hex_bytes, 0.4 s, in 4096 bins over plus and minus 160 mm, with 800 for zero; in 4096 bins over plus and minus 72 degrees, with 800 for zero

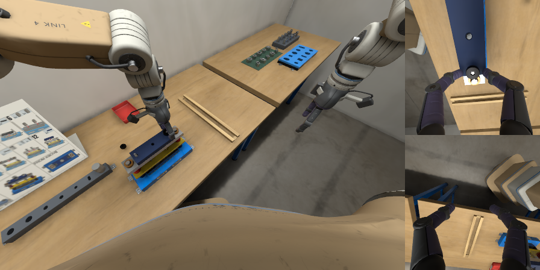R 346 362 297, 0 100 0, -59 0 -81, 68, tips 0 -43 146, 0 42 147. L -135 414 291, 0 100 0, -64 0 77, 37, tips 0 27 146, 0 -26 146. Base. Head -9 56. Camera 597, 0 83 55, 100 0 0

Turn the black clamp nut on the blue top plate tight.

8008008008008008007718008008008008008008047FC8008018002C9B60800800800800800800800800800800800
